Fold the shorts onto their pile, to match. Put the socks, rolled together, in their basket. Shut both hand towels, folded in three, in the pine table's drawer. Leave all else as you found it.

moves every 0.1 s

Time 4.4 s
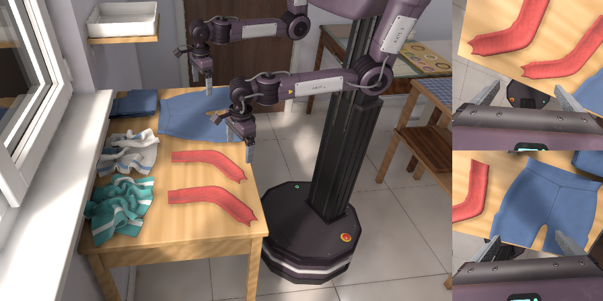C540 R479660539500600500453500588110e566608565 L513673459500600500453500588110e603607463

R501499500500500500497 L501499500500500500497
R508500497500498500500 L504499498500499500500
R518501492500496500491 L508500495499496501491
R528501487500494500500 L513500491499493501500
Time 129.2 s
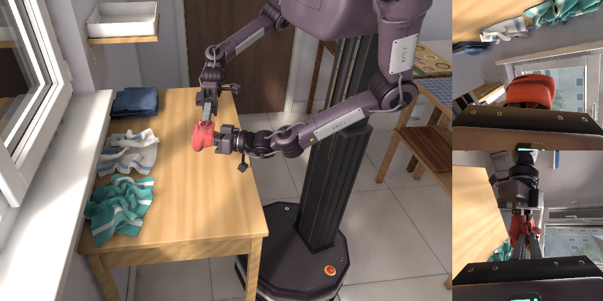C540 R487649461492524403498403476008e550598565 L478655454404508526473473408019e607604436

R503502500 L501500499500500500490
hold
L501499500
R502500500
hold
R501500499
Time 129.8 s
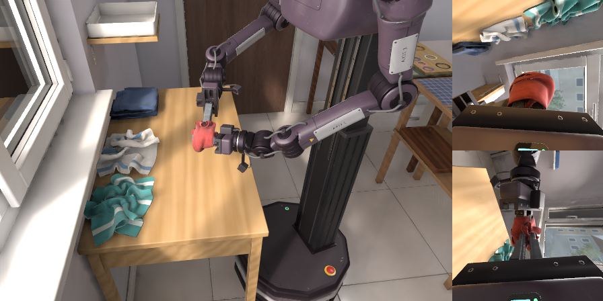C540 R488649462492524403498403476008e550598565 L478655454404508526473473408008e607604436

hold
hold
L502500500
L503500499
L505499499
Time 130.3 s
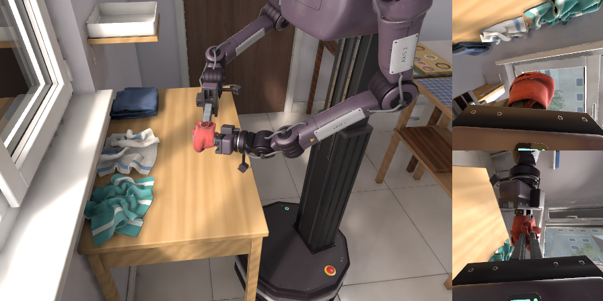C540 R487649461492524403498403476008e550598565 L478655454404508526473473408008e607604436

L507498498
L509499497
L510499497
L509499497
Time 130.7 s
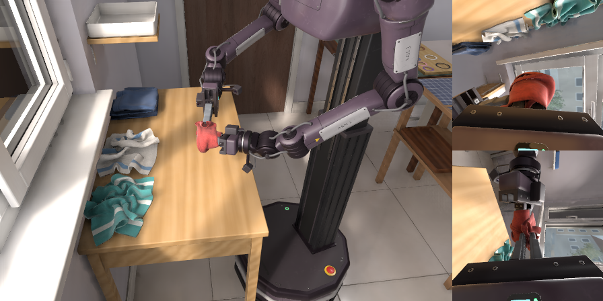C540 R488649461492524403498403476008e550598565 L482655453404508526473473408008e610603436

L507499497
hold
hold
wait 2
R506499499 L502499500500500500497
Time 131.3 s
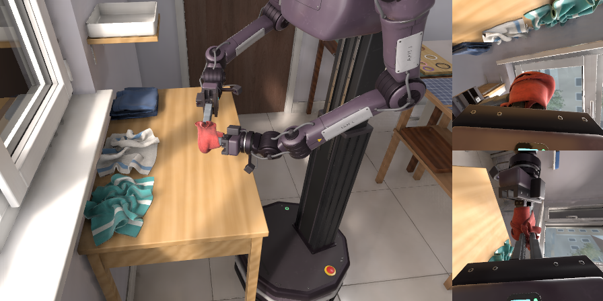C540 R487649461492524403498403476008e550598565 L483655453404508526473473408008e611602436

R512499499499499500500
R516501498498498500500
R516502498498498500500
R512503499498498500500
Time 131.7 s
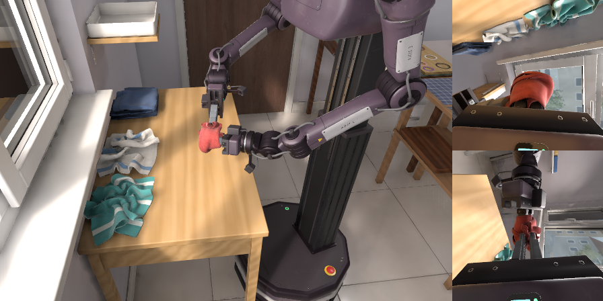C540 R493650461494522403498402478008e552598566 L483654453404508526473472408004e611602436

R508505499498498500500
R506507499498498500500
R505508499498497501496
R503507500498498501497 L501499499500500501490
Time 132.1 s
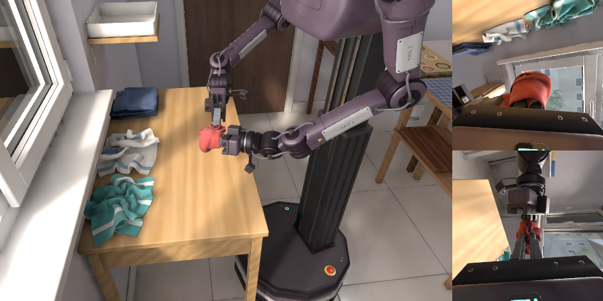C540 R495653461497519402499402481008e550598565 L483655453404508526472473408004e611602436

R502505500499499500510
R503504500 L501499500
R503505500500499500524
R501504500
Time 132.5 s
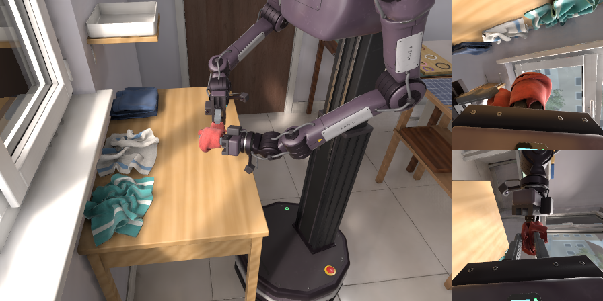C540 R496655461498517402499402483030e548599564 L483655453404507526473472408004e611602436

R500503500500500500511
R501502500
R501501500500500501509
R502501501
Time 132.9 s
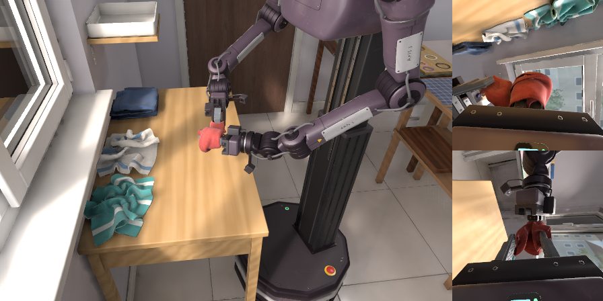C540 R496657461498517402500401483050e547599564 L483655453404507526473472408004e611602436

R502500503500500500507
R502499507
R502499511500500500507
R503499515
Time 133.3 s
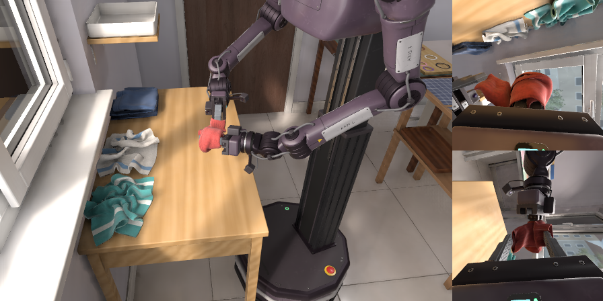C540 R496657464498517402500402483064e548598566 L483655453404507526473472408004e611602436

R504498516500500500504
R503498513
R502498510
R501498505
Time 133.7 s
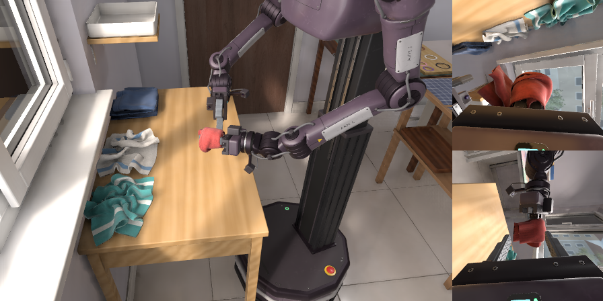C540 R497656470498517402500402483068e548596569 L483655453404507526473472408004e611602436

hold
hold
hold
hold
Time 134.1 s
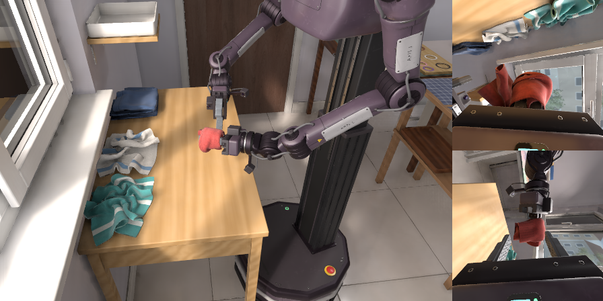C540 R497656471498517402500401483068e548596570 L483655453404508526473472408004e611602436

hold
hold
hold
hold
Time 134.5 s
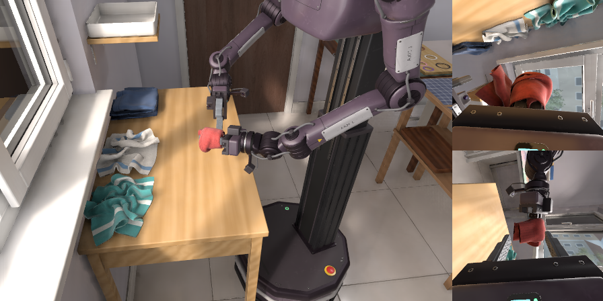C540 R497656471498517402500401483068e548596570 L483655453404508526473472408004e611602436

hold
hold
hold
hold
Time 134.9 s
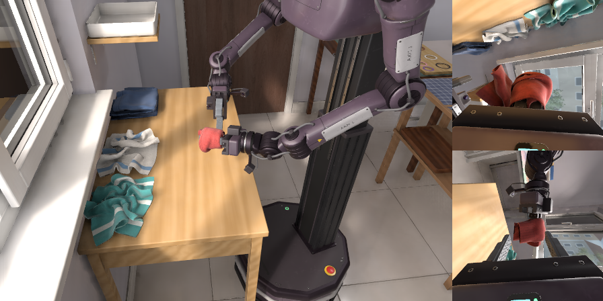C540 R497656471498517402500401483068e548596570 L483655453404508526473472408004e611602436

R501496499496501501505 L500491499501500500500
R500491499492502501500 L499482499502499500500
R499487500488502501500 L499475500502499499500
R499484500486502501506 L498471500502500500500e509495503
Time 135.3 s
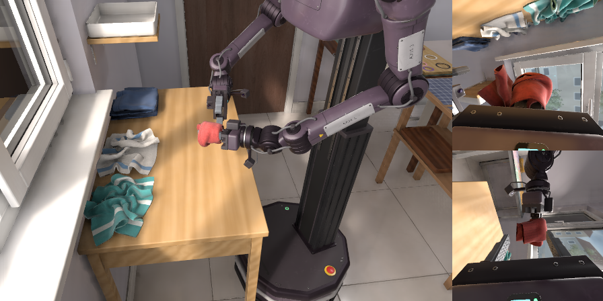C540 R496653470496506400500400494073e548596569 L482648453404508526473475407004e614601438

R498484499485503501500 L497470500503500500500e508496501
R498485498485503502504 L497471499503500500500e507496504
R498485498485502502500 L498472499503500500500e506496506
R498485499484502501503 L498473499503500500500
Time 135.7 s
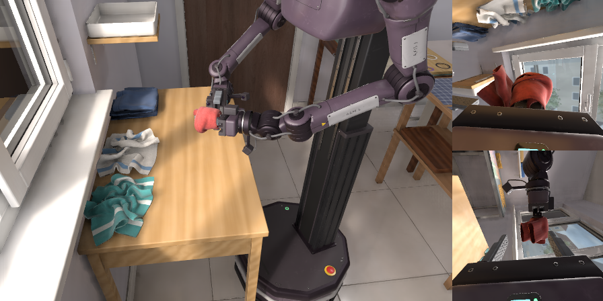C540 R495646470492483402502401517081e545598565 L481635453404507526473479406004e617599440

R498485498484503501500 L498473499503500500500
R497485498485503502503 L497474498503500500500
R497485498485502502500 L497475498503500500500
R496486498485502502503 L498477499503499500500
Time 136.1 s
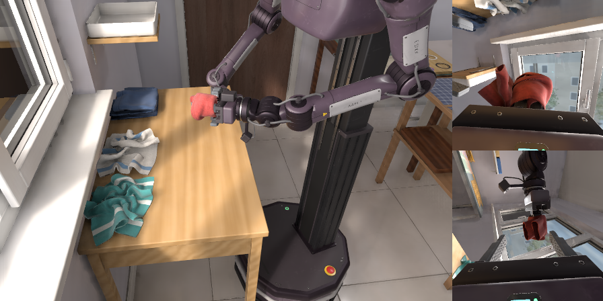C540 R493640470489460409505408540087e538601561 L479624452404506526473483405004e618598442

R496487498485503502500 L498478500503499500500
R497487498485503502500 L498479500502500500500
R497486496485502503500 L498480499502500500500
R496485494485502503504 L498481498503500500500
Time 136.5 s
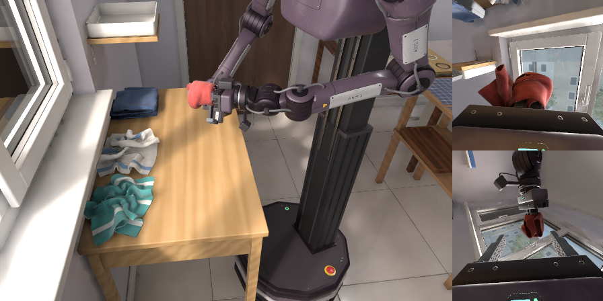C540 R491634469488439421510420560090e529602555 L477615452404506526473486405004e618597444

R495486493485503503500e481503479 L498481498503500500500
R495486491485503503500 L498482498503500500500
R496486490485502504500 L498483499503500500500
R497487489485502504504 L498483499503500500500
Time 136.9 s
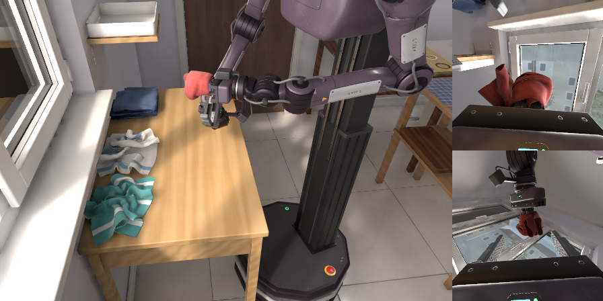C540 R488628465488422438516437576094e522603545 L476607452404505526473491404004e617597445

R496487488485503503500 L498483499502500500500
R496487487485503503500e497504470 L498484500502500500500
R495487486485502503500e502504469 L498486500503500500500
R495487487486502503503e513505468 L498487499503500500500
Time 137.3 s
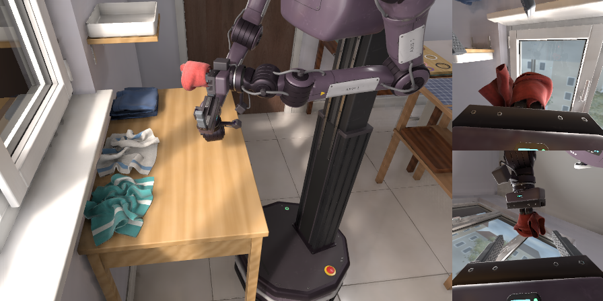C540 R486622460490410458521457588098e521605532 L474600452404504526474494404004e616598447

R496488489489502503500e524505470 L499490500502500500500
R498494494494502501500e527505475 L501493500502500500500
Re518503485 L501496500
hold
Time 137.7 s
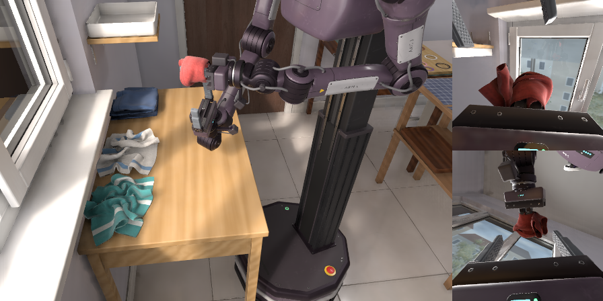C540 R485619456492405469525468591101e530607522 L474597451404504526473497404004e615598447

hold
hold
hold
L502499500
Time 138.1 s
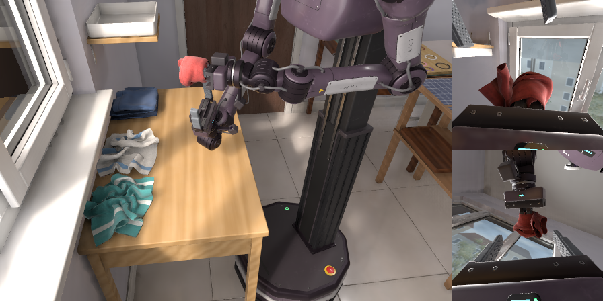C540 R484620457492405469524468591101e530607522 L473598451404504526473497404004e615598447

hold
hold
R501499500 L502499501
hold
hold
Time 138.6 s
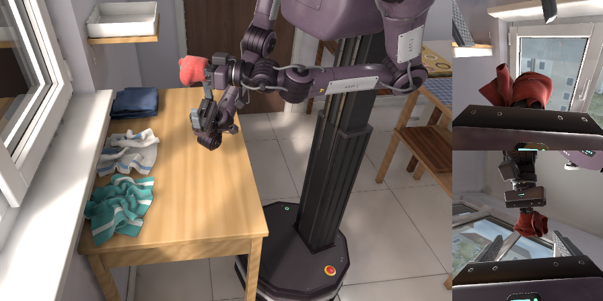C540 R484620456492405469525467591101e530607522 L474597452404504526473497404004e615598447

hold
hold
R501495498499500500505
R501490497498500500500
R501486496
